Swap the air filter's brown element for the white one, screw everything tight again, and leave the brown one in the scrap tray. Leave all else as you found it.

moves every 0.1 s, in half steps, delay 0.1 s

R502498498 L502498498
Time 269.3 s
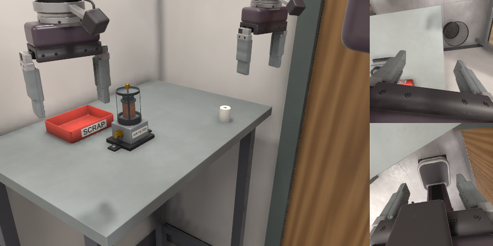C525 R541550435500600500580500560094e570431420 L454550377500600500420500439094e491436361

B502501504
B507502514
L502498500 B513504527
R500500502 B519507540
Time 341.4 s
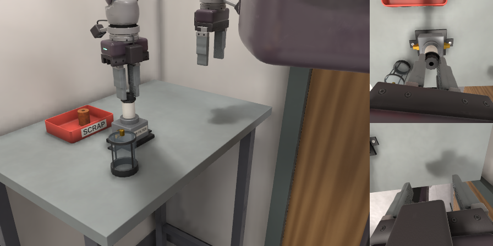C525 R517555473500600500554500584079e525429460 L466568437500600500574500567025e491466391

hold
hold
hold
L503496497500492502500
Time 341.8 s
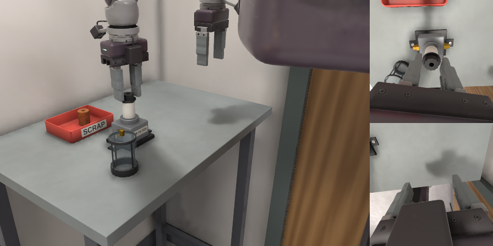C525 R517555473500600500554500584079e525429460 L466568438501600500574500567037e491466391

L503496497500452502500
L501496496500410500500
L501496496500388500500
L500496498500386500500
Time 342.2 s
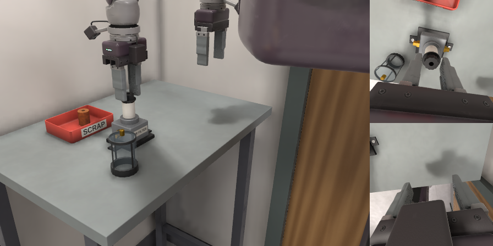C525 R517555473500600500554500584079e525429460 L466568437500600500547500588037e492465391

L502498498500386502500
L502498498500384502500
L503498497500384500500
L501498496500386500500
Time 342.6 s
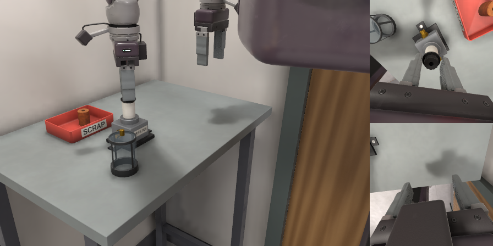C525 R517555473500600500554500584079e525429460 L466568438500600500465500594037e492465391

L501498496500384500500
L500498498500386500500
L500498498500386500500
L502498498500384502500
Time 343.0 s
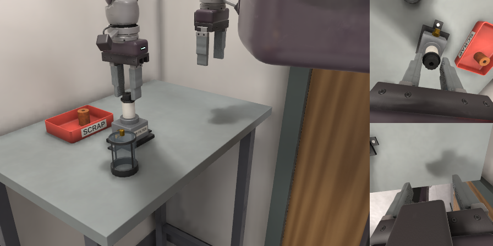C525 R517555473500600500554500584079e525429460 L466568437500600500407500536037e491465391

L503498497500386502500
L501498496500384500500
L501498496500384500500
L500498498500386500500
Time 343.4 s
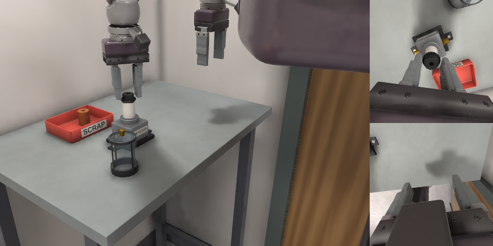C525 R517555473500600500554500584079e525429460 L466568437500600500412500452037e492465391

L502498498500388500500
L502498498500386500500
L503498497500386500500
L501498496500384502500
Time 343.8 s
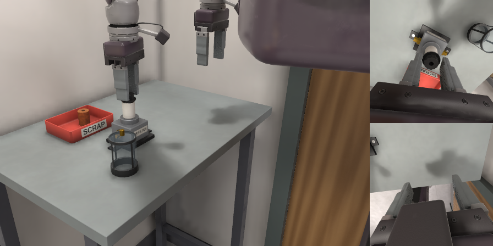C525 R517555473500600500554500584079e525429460 L466568438500600500477500403037e492466391

L500498498500384502500
L500498498502394500500
L501498496502432500500
L503496497500476500500
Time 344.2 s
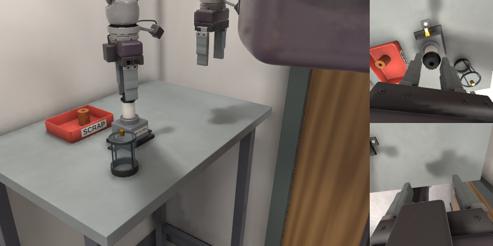C525 R517555473500600500554500584079e525429460 L466568438500600500557500418037e491466391

L502496498
hold
L500498498500500500463
hold
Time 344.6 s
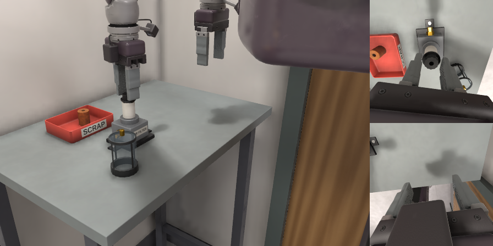C525 R517555473500600500554500584079e525429460 L466567437500600500565500424037e492465391

hold
hold
L501498496500508500500
L501500496500548500500
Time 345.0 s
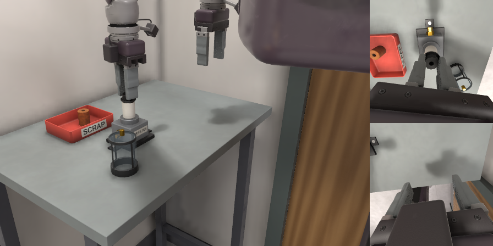C525 R517555473500600500554500584079e525429460 L466567437501600500566499425025e491465391

L501500496500590500500
L501500496500610500500
L501500496500616500500
L501500496500614500500
